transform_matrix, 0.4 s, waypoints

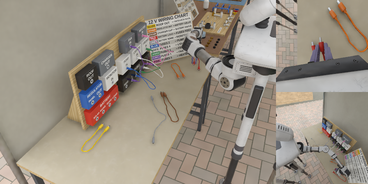R 567 -456 59, -10 44 -89, 97 23 0, 16. Base. Camera 145 1166 1051, 39 -69 -61, -88 -46 -4
matrix: -0.207 0.973 -0.104 0.567 0.867 0.231 0.441 -0.456 0.453 0.001 -0.891 0.059; gripper: 0.016
base: 0.000 0.000 0.000

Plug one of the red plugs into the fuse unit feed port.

matrix: -0.006 1.000 -0.005 0.565 0.887 0.007 0.463 -0.457 0.463 -0.001 -0.887 0.112; gripper: 0.000
